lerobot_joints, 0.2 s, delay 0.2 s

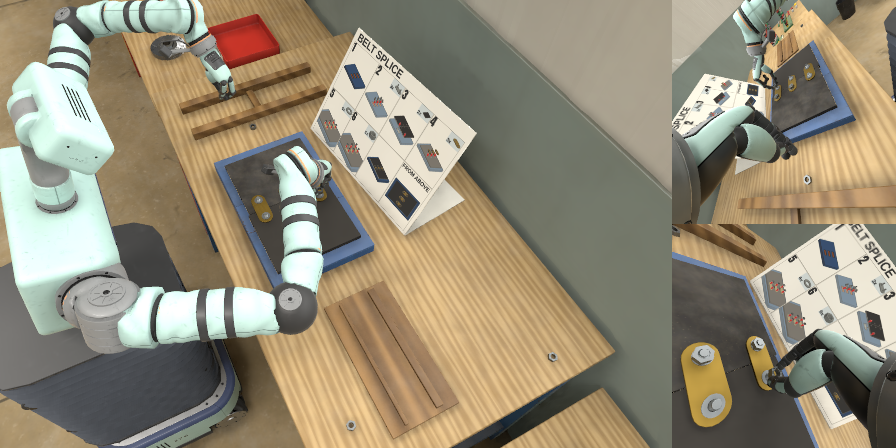R joints 92 48 -63 99 87 -81 67, 587 -34 922, 0 0 -100, 86 50 0, 5, tips 13 26 104, 13 51 105, 5 37 55. L joints 71 95 -40 112 144 -79 -6, 470 271 1004, -1 1 -100, -42 91 1, 0, tips 11 -47 100, 16 -33 102, 4 -37 103. Torso joints 158. Base. Camera 290 -717 1887, 25 50 -83, 90 -44 0
{"right_j1.pos": 91.9, "right_j2.pos": 47.6, "right_j3.pos": -63.4, "right_j4.pos": 98.9, "right_j5.pos": 87.2, "right_j6.pos": -80.6, "right_j7.pos": 66.5, "right_grip.pos": 7, "right_thumb_x.pos": 13.1, "right_thumb_y.pos": 26.3, "right_thumb_z.pos": 104.3, "right_index_x.pos": 12.9, "right_index_y.pos": 51.5, "right_index_z.pos": 105.3, "right_middle_x.pos": 5.4, "right_middle_y.pos": 36.9, "right_middle_z.pos": 54.6, "left_j1.pos": 71.4, "left_j2.pos": 95.3, "left_j3.pos": -40.4, "left_j4.pos": 111.9, "left_j5.pos": 144.1, "left_j6.pos": -79.0, "left_j7.pos": -6.1, "left_grip.pos": 0, "left_thumb_x.pos": 11.4, "left_thumb_y.pos": -46.6, "left_thumb_z.pos": 99.7, "left_index_x.pos": 16.2, "left_index_y.pos": -33.0, "left_index_z.pos": 101.5, "left_middle_x.pos": 3.6, "left_middle_y.pos": -36.6, "left_middle_z.pos": 102.6, "t1.pos": 158.4, "forward.pos": 0.0, "left.pos": 0.0, "turn_left.pos": 0.0}

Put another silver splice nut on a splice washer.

{"right_j1.pos": 91.5, "right_j2.pos": 47.6, "right_j3.pos": -63.5, "right_j4.pos": 99.3, "right_j5.pos": 86.7, "right_j6.pos": -80.4, "right_j7.pos": 66.8, "right_grip.pos": 0, "right_thumb_x.pos": 13.3, "right_thumb_y.pos": 33.2, "right_thumb_z.pos": 102.4, "right_index_x.pos": 14.0, "right_index_y.pos": 43.9, "right_index_z.pos": 103.0, "right_middle_x.pos": 5.3, "right_middle_y.pos": 36.8, "right_middle_z.pos": 55.1, "left_j1.pos": 71.4, "left_j2.pos": 95.3, "left_j3.pos": -40.4, "left_j4.pos": 112.0, "left_j5.pos": 144.1, "left_j6.pos": -79.0, "left_j7.pos": -6.1, "left_grip.pos": 0, "left_thumb_x.pos": 14.7, "left_thumb_y.pos": -49.9, "left_thumb_z.pos": 98.2, "left_index_x.pos": 16.3, "left_index_y.pos": -30.9, "left_index_z.pos": 100.5, "left_middle_x.pos": 3.6, "left_middle_y.pos": -36.6, "left_middle_z.pos": 101.9, "t1.pos": 158.4, "forward.pos": 0.0, "left.pos": 0.0, "turn_left.pos": 0.0}
